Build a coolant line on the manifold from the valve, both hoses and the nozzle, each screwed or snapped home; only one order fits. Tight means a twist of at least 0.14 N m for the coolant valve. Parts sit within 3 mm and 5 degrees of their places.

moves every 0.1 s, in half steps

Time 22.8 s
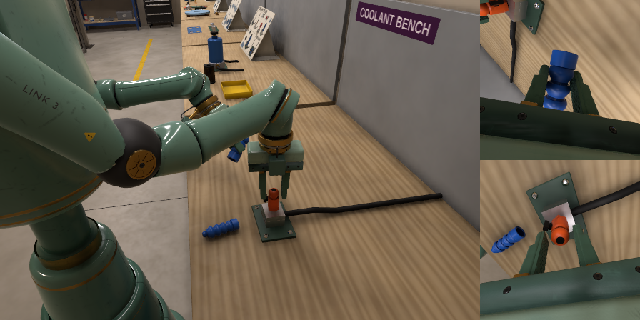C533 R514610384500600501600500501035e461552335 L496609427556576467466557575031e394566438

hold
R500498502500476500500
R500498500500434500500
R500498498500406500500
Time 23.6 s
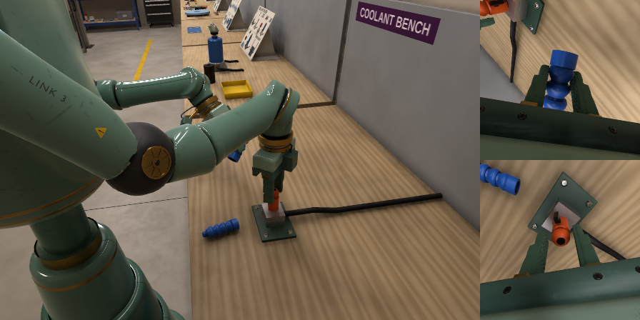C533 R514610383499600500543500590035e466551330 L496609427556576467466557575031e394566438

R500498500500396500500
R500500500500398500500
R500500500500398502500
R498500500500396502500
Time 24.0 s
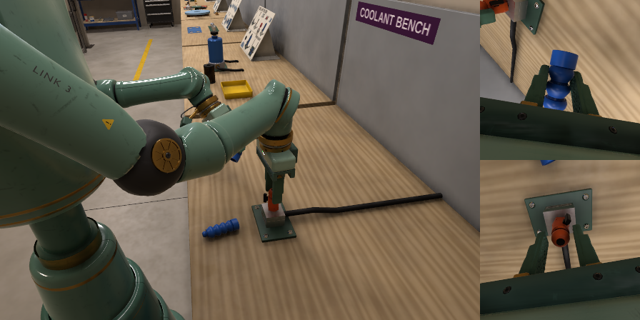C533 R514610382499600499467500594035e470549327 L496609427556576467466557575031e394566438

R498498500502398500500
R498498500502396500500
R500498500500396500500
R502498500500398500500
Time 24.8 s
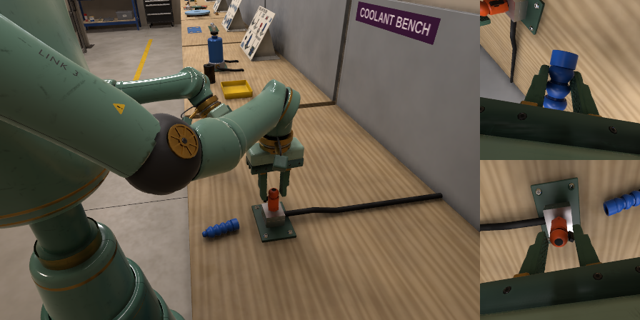C533 R516610382500600499406500467035e476545323 L496609427556576467466557575031e394566438

R502500500500398500500
R500500500500398500500
R500500500500396500500
R500498500500396500500
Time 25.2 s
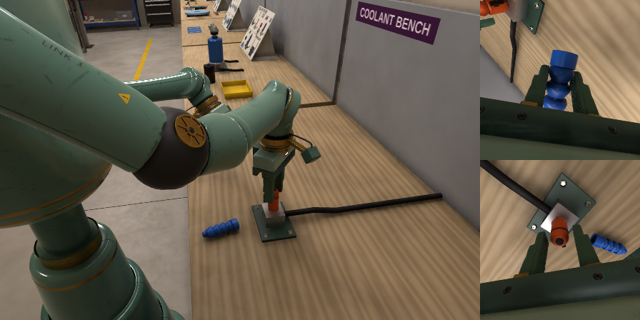C533 R517610383501600499448500415035e478543322 L496609427556576467466557575031e394566438

R499498498500398500500
R498498500500398500500
R500498500500398500500
R500500500500398500500
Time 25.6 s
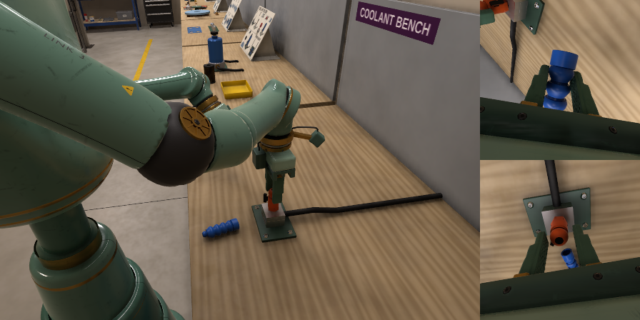C533 R516610384501600500523499403035e480541322 L496609427556576467466557575031e394566438

R500500500502396500500
R500498498502420500500
R500498498500462500500
hold
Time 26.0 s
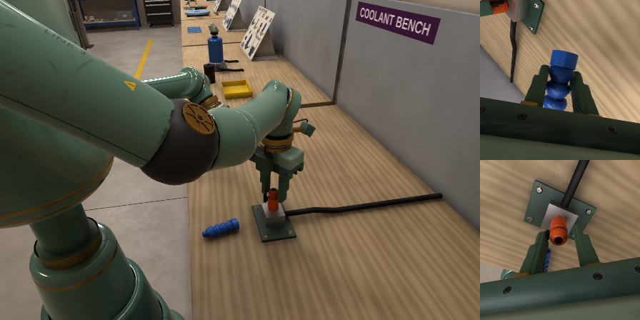C533 R515610384501600501571500430035e481540321 L496609427556576467466557575031e394566438

hold
R498500500500502500465
hold
R500500500500500500500
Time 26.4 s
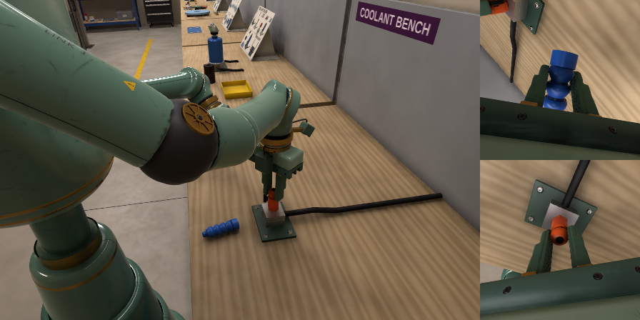C533 R515610384501600501571500430023e481540321 L496609427556576467466557575031e394566438

hold
R500500498500524500500
R500500500500570500500
R500500498500600500500
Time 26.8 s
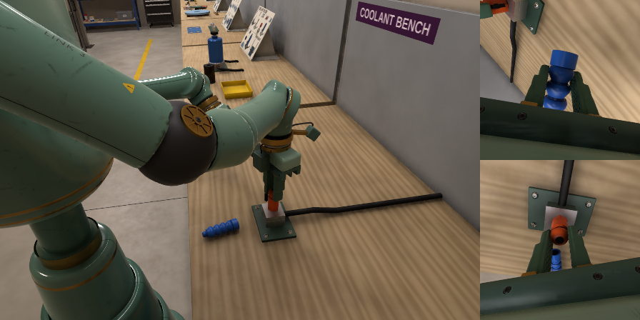C533 R515610384501600500552500415022e481541321 L496609427556576467466557575031e394566438

R500500498500608500500
R500500498500610500500e498504501
R500500498500610500500
R500500498500610500500
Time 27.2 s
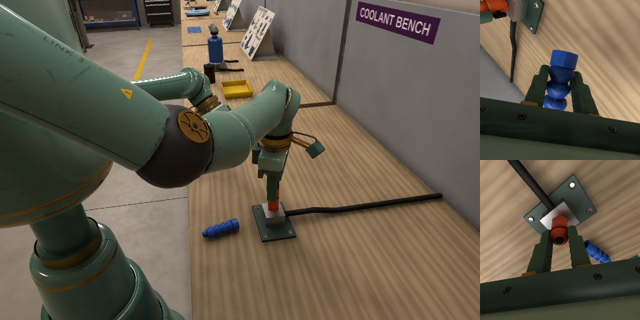C533 R516610384501600500463500407022e479542322 L496609427556576467466557575031e394566438

R500500498500610500500
R501500496500612500500
R501500496500610500500
R501500496500610500500
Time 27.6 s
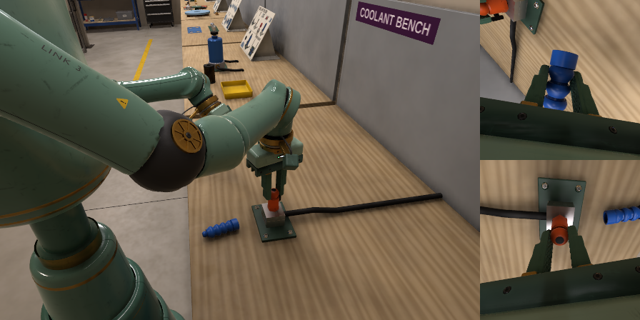C533 R516610383500600499406500465022e477544322 L496609427556576467466557575031e394566438

R501500496498610500500
R499500496498610500500
R499498496500610500500
R499498496500610500500
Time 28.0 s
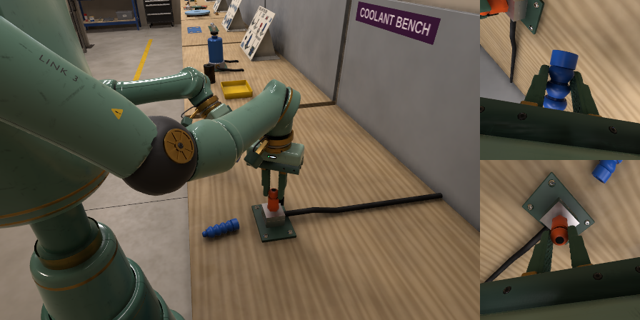C533 R516610382500600499412500547022e474546324 L497609427556576467466557575031e394566438

R499500496500610500500
R499500496500610502500
R497500495500610502500e488508507
R497500495500610500500
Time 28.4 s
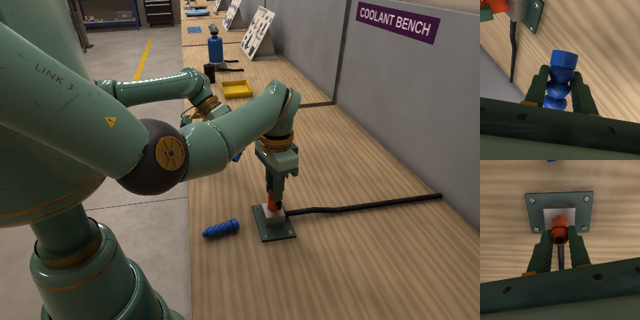C533 R515610382499600500465500594022e471548326 L496609427556576467466557575031e394566438

R497500497500610500500
R497500497500610500500
R497500497500610500500
R496500499500610500500
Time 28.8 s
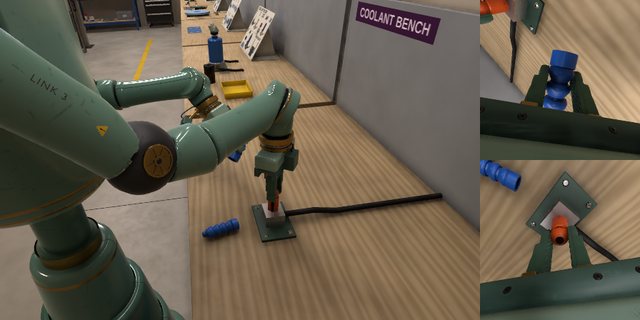C533 R514610383499600500546500589022e467550329 L496609427556576467466557575031e394566438

R498500500500610500500e483504516
R498500500502610500500
R498500500502610500500
R498500500500586500500
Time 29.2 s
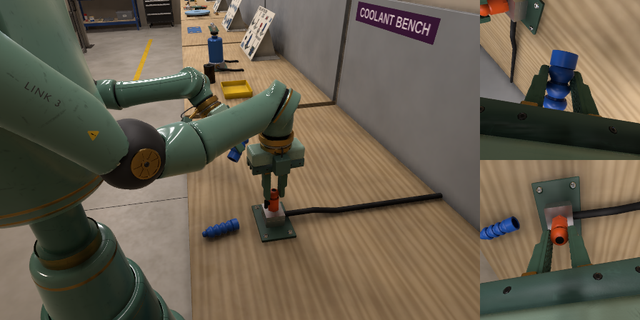C533 R514610384500600501597500525022e462551334 L496609427556576467466557575031e394566438

R498500500500540500500
hold
hold
R498500500500500500514
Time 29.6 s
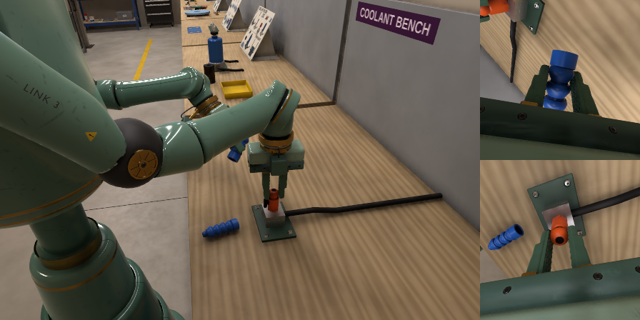C533 R514610384500600501600500508022e461552335 L496609427556576467466557575031e394566438

R498500500500500500513
hold
hold
R500498500500492500500
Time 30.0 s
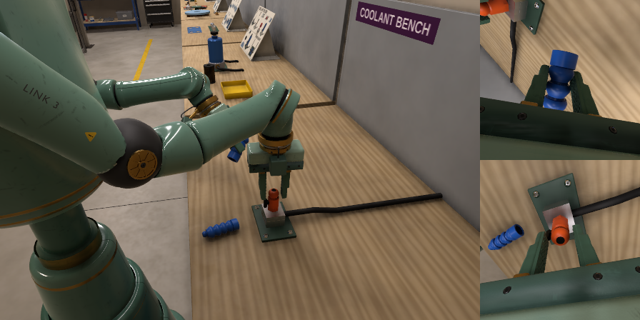C533 R514611384500600501600500508035e461552335 L496609427556576467466557575031e394566438

R500498500500454500500
R500500500500412500500e522496479
R500500500500394500500
R500500498500390500500
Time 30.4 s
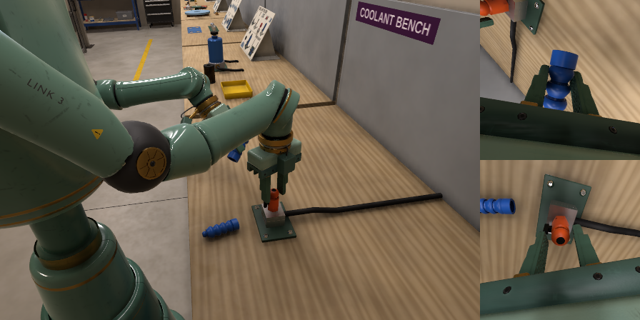C533 R514611383500600501575500566035e464551331 L496609427556576467466557575031e394566438

R500498500500390500500
R500498500500390502500
R500498500500390502500
R498500500502390500500
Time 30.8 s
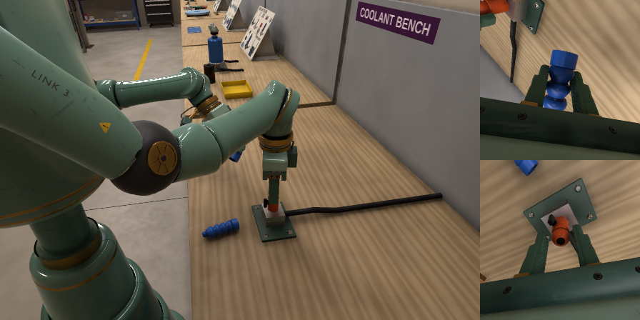C533 R514610382499600500500500600035e468550328 L496609427556576467466557575031e394566438

R500500498502390500500e521490481
R498500500500390500500e524486486
R500498500500390500500
R500498500500390502500
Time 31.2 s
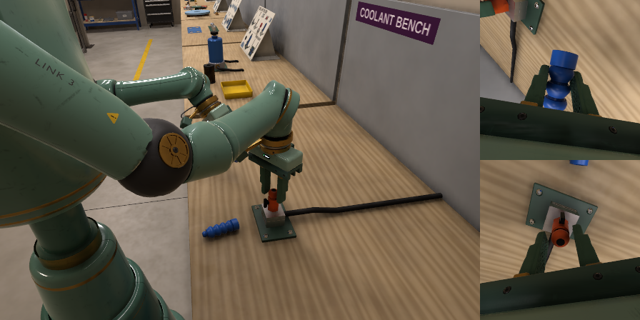C533 R515610381499600499426500567035e473547325 L496609427556576467466557575031e394566438

R500498500500390500500
R500500500500390500500
R500500500500390500500
R500498500500390500500
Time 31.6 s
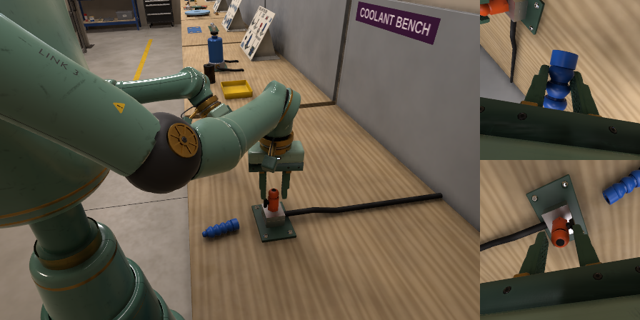C533 R516611382500600499400500490035e476545323 L496609427556576467466557575031e394566438

R500498502500390500500
R498498500500390500500
R498500500500390500500
R500498500500390500500
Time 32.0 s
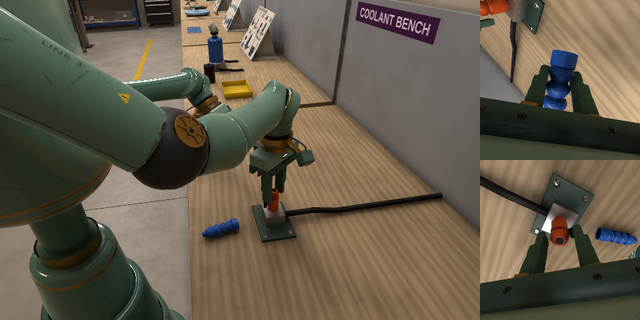C533 R516610383501600499441500420035e478543322 L496609427556576467466557575031e394566438

R500498500500390500500
R500498500500390500500
R500500500500390500500
R498500500500390500500
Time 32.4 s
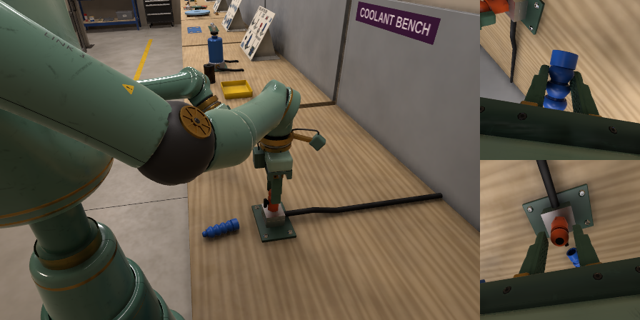C533 R516611384501600500520499402035e480541322 L496609427556576467466557575031e394566438

R498500500500390500500
R500498498500398500500
R500498498502438500500
R500500500502478500500
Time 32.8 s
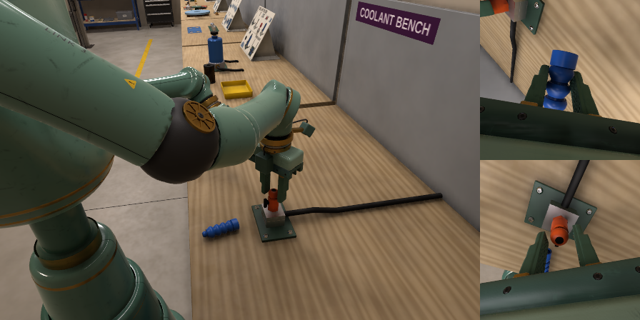C533 R515610384501600501570500429035e481540321 L496609427556576467466557575031e394566438

hold
R498500500500500500465
R498498500
hold
hold
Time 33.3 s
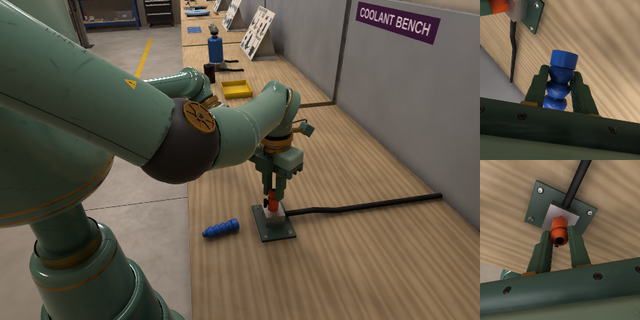C533 R515610385501600501572500430023e481540321 L496609427556576467466557575031e394566438

R500500498500508500500
R500500498500546502500
R500500498500588500500
R500500498500608500500
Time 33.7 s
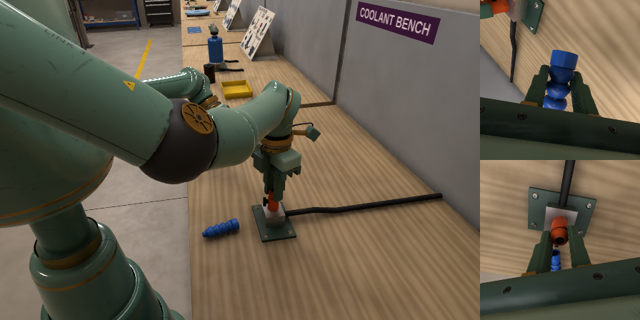C533 R516610384501600501544500410022e481541321 L496609427556576467466557575031e394566438

R500500498500610500500
R500500498500610500500
R500498498500610500500
R500498498500610500500
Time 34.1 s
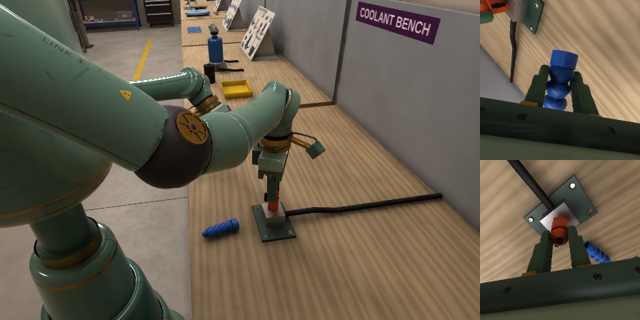C533 R516611384501600500463500407022e479543322 L496609427556576467466557575031e394566438

R500500498500610500500e497504503
R501500496500610500500
R501500496500610500500
R501500496500610500500
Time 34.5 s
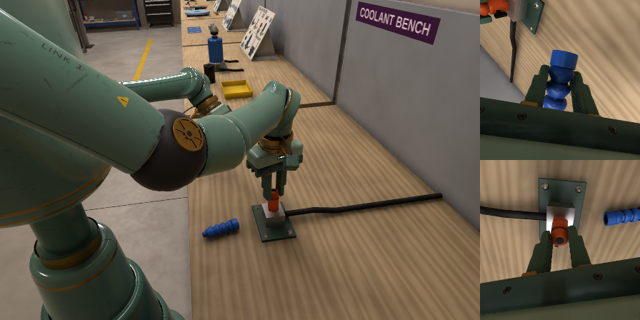C533 R516611383500600499406500465022e477544322 L496609427556576467466557575031e394566438

R499500496500612500500
R499500496500610500500
R499500496500610502500
R499500496500610502500
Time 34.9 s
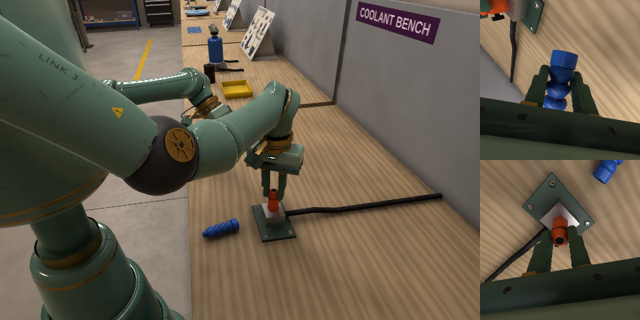C533 R516611382500600499407500537022e474546324 L497609427556576467466557575031e394566438

R499500496500610502500
R497500495500610502500
R497500495500610500500
R497500495500608500500
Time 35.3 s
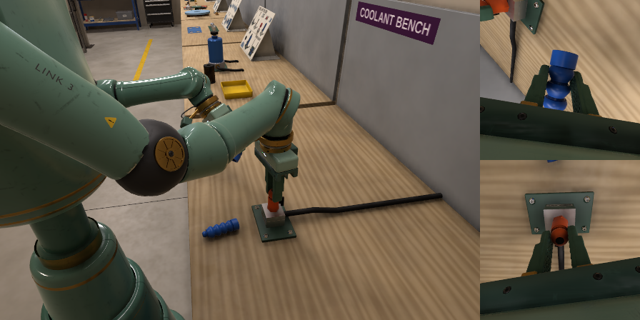C533 R514611382499600500475500597022e470549326 L497609427556576467466557575031e394566438

R497500495500610502500e487508509
R497500497500610500500e487506511
R497500497500610500500
R499500498500610500500
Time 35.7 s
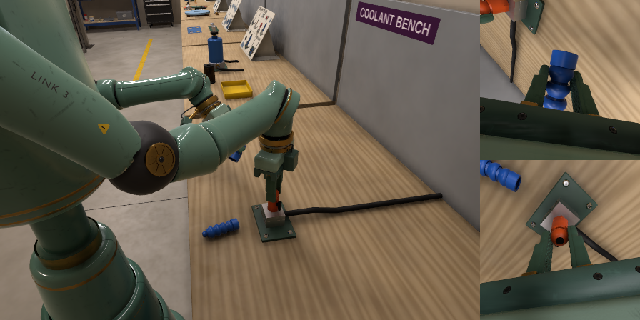C533 R514611383499600501555500584022e467550329 L497609427556576467466557575031e394566438

R498500500500610500500
R498500500500610500500
R498500500500602500500e481506516
R498500500500564500500
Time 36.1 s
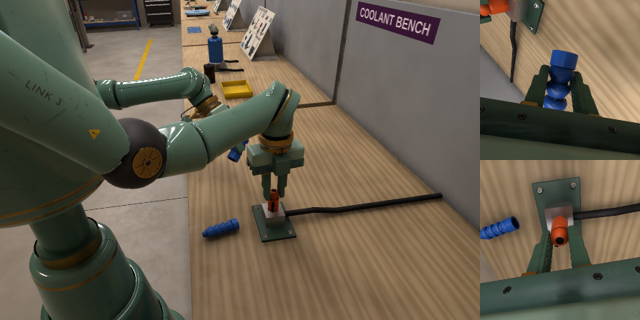C533 R514611384500600501598500518022e463551334 L496609427556576467466557575031e394566438

hold
hold
hold
R498500500500500500515
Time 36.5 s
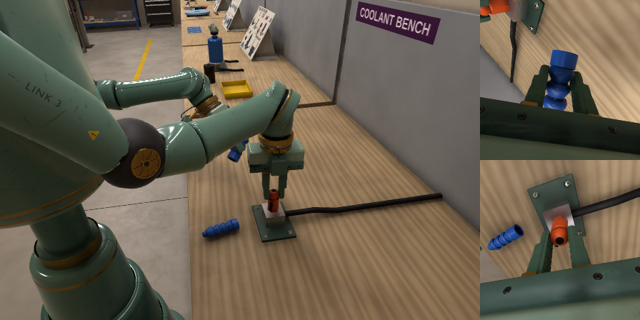C533 R514611384500600501600500508022e462551334 L496609427556576467466557575031e394566438

R498500500500500500513
R500500500
hold
R500498500502476500500
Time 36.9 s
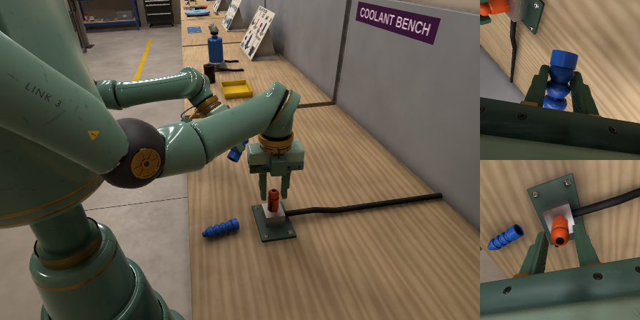C533 R514611384500600501599500510035e462551334 L496609427556576467466557575031e394566438

R500498500502436500500
R500498500500408500500
R500498498500398500500
R500498500500396500500e522492479
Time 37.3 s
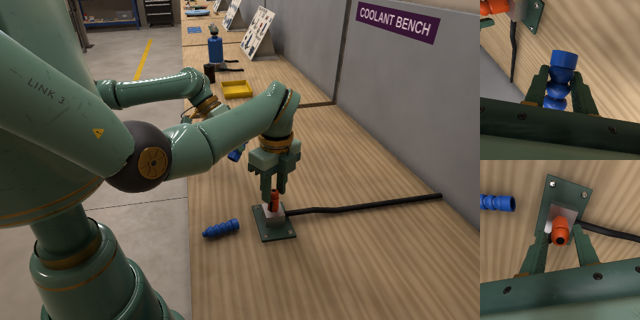C533 R514611383499600501571500571035e465551331 L496609427556576467466557575031e394566438

R500498500500396500500e524490479
R500500500500398500500
R500500500500398500500
R500500498500398500500
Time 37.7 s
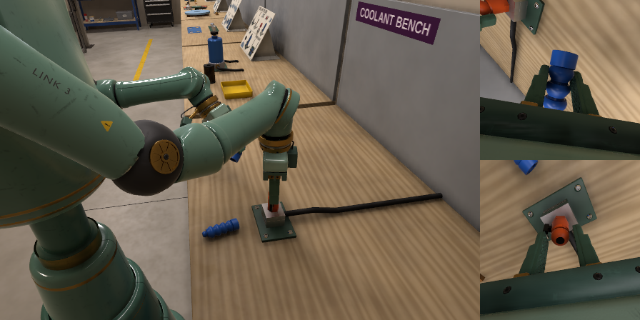C533 R514611382499600500500500600035e469549328 L496609427556576467466557575031e394566438

R498500500500398502500
R498498500500398502500
R500498500500398500500
R500498500502398500500
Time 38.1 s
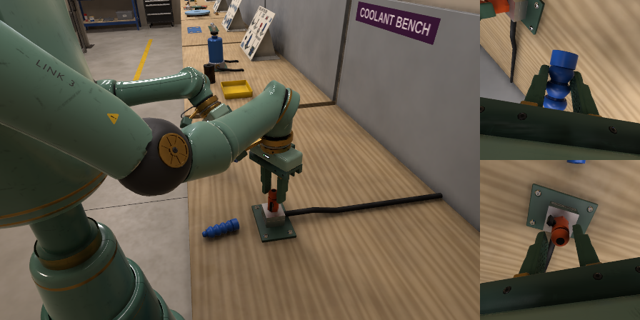C533 R515611382499600499430500572035e472547325 L496609427556576467466557575031e394566438

R500500500500398500500
R498500500500396500500
R500500500500396500500
R500500500500398500500
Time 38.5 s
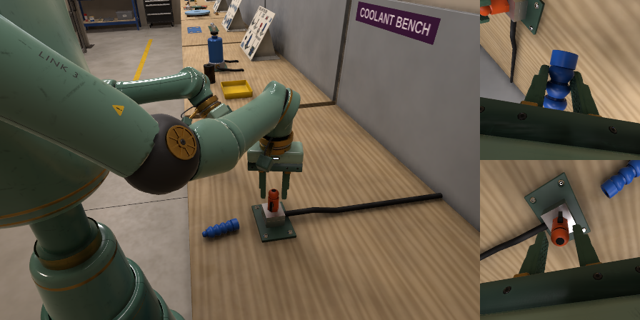C533 R516611382500600499400500501035e475545324 L496609427556576467466557575031e394566438

R499500498500398500500
R499498498500398500500
R500498500500398500500
R500500500500398500500
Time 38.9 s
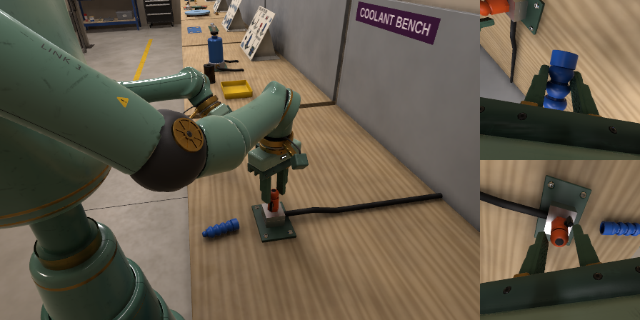C533 R517611383501600499428500431035e478544322 L496609427556576467466557575031e394566438

R500500500500398500500
R500498500500398500500
R498498500500398500500
R498498500500396500500
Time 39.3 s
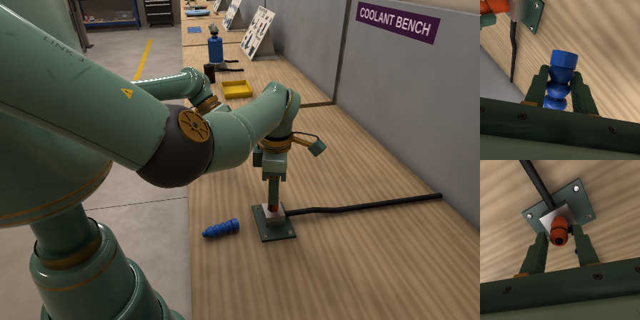C533 R516611384501600500487500401035e479542322 L496609427556576467466557575031e394566438

R500498500500398500500
R498500500500398500500
R498500500500398500500
R500500500500420500500
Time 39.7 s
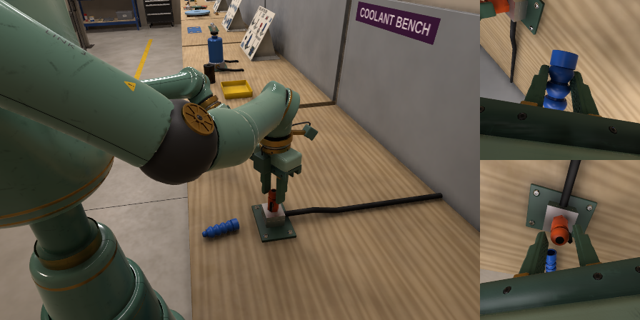C533 R515611384501600500561500420035e481540321 L496609427556576467466557575031e394566438

R500500500500462500500
hold
hold
R500498500500500500465
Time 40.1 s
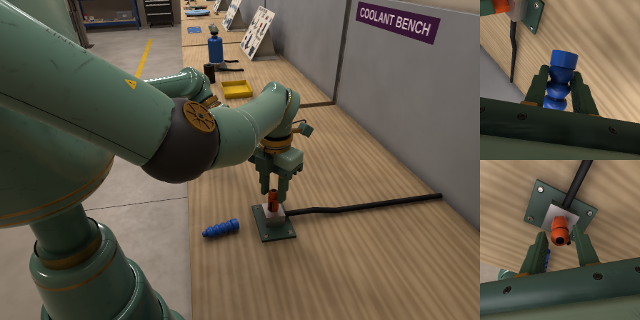C533 R515611385501600500573499432035e481540321 L496609427556576467466557575031e394566438

hold
hold
hold
R500500500500526500500
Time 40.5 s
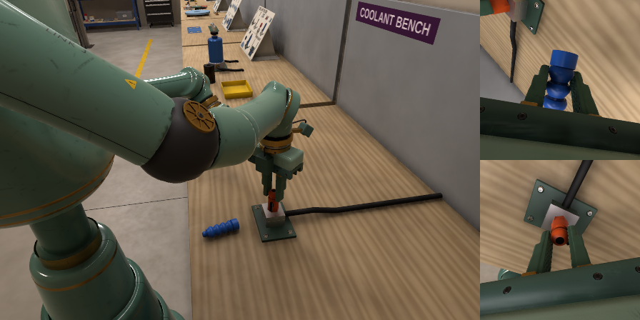C533 R515611385501600500572500430023e481540321 L496609427556576467466557575031e394566438

R498500500500570500500
R498500500500600500500e499502498
R500500500500608500500
R500500500500610500500
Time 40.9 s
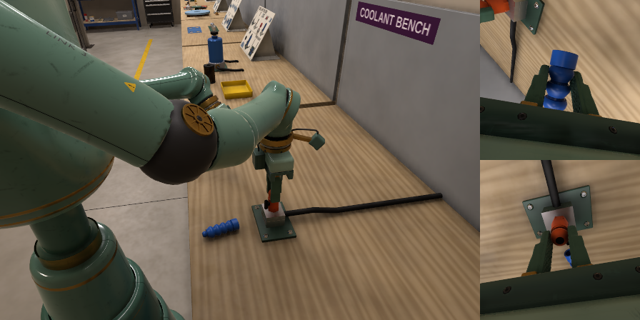C533 R516611384501600500506500400023e481541322 L496609427556576467466557575031e394566438

R500500498500610500500
R500500498500610500500
R500500498500608500500
R500500498500610500500
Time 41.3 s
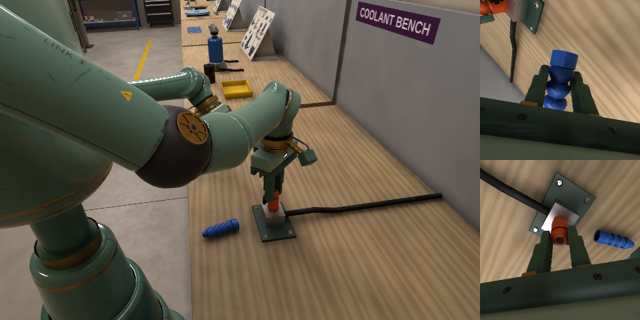C533 R516611383500600499430500428023e479543322 L496609427556576467466557575031e394566438

R500500498500610500500
R501500496500610500500
R499500496500610500500
R499500496500610500500
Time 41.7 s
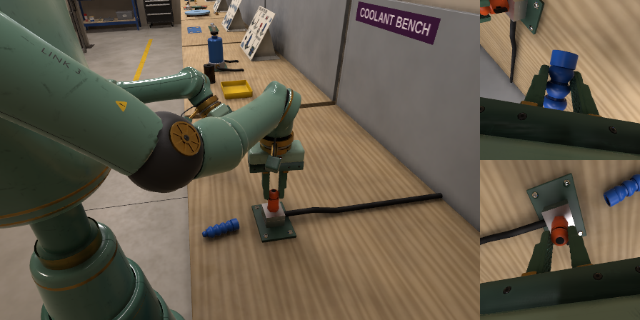C533 R516611382499600499400500504023e476545323 L496609427556576467466557575031e394566438

R499500496498610500500
R499500496498610500500
R499500496500610500500
R499500496500610500500
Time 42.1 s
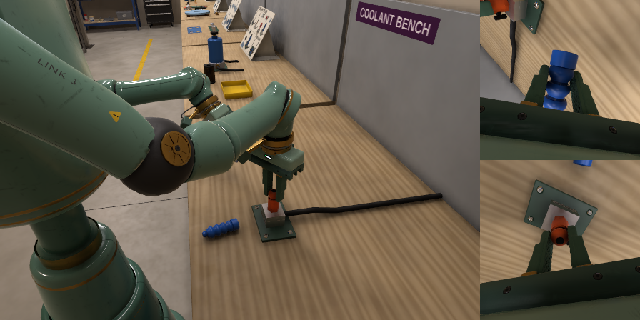C533 R515611382499600500436499577022e473547325 L496609427556576467466557575031e394566438

R499500498498610500500
R499500498498610500500
R499500498500610500500e488506507
R499500498500608500500
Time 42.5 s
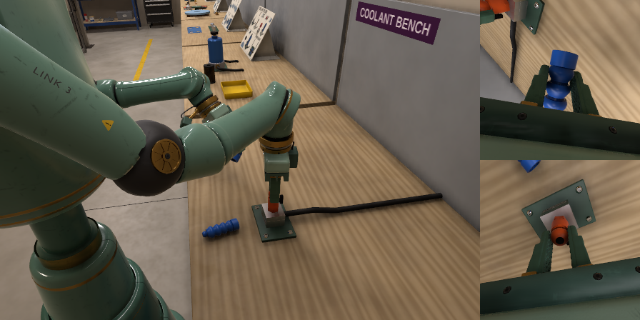C533 R514611382499600501504499600022e470549327 L496609427556576467466557575031e394566438

R497498497500608500500
R499498498500610500500
R499498498500610502500
R499498498500610500500
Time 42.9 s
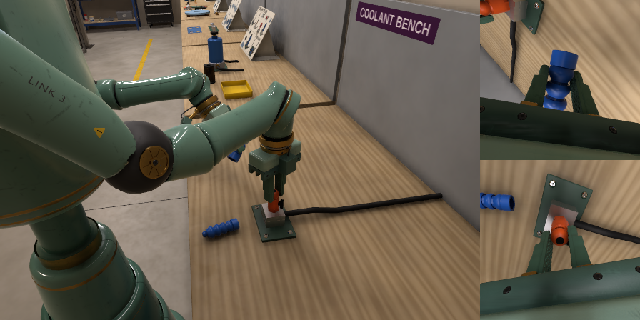C533 R514611383499600501576500565023e465551330 L496609427556576467466557575031e394566438

R499498498500610500500e481506518
R499500498500586500500e486502513
R499500498500542500500e494502507
hold
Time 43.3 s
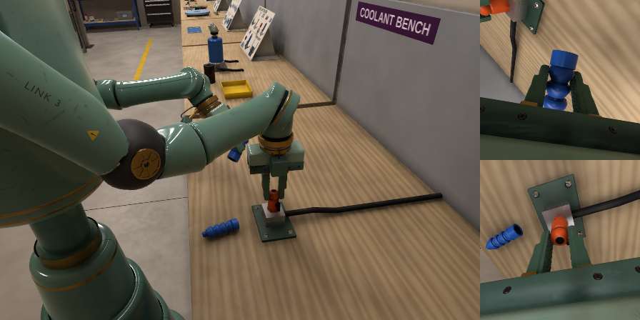C533 R514611384500600501600500510023e462551333 L496609427556576467466557575031e394566438

hold
hold
R499498498500498500514
R499498498500498500513
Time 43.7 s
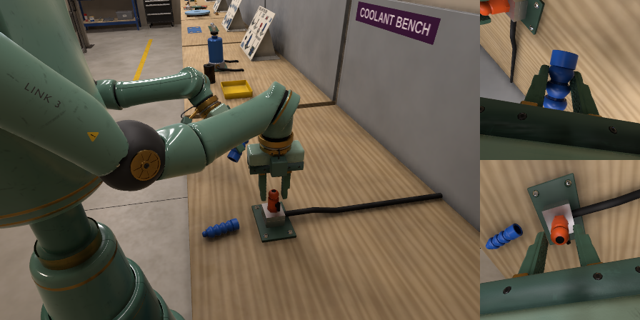C533 R514611384500600501599500510036e462552333 L496609427556576467466557575031e394566438

hold
hold
R500500502500476500500
R500500502500436500500
